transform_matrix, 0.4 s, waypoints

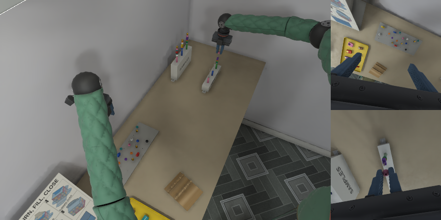R 585 -998 193, 0 1 -100, -99 16 0, 15. L 889 -150 421, 0 0 -100, 0 -100 0, 110. Base. Camera 501 207 1123, 22 -56 -80, -94 -33 -2
right matrix: -0.159 -0.987 0.002 0.585 -0.987 0.159 0.006 -0.998 -0.006 -0.001 -1.000 0.193; gripper: 0.015
left matrix: 1.000 0.000 -0.001 0.889 0.000 -1.000 0.003 -0.150 -0.001 -0.003 -1.000 0.421; gripper: 0.110
base: 0.000 0.000 0.000

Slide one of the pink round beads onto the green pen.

right matrix: -0.155 -0.988 0.001 0.587 -0.988 0.155 -0.003 -1.002 0.003 -0.001 -1.000 0.192; gripper: 0.012
left matrix: 1.000 0.000 -0.001 0.888 0.000 -1.000 0.002 -0.150 -0.001 -0.002 -1.000 0.421
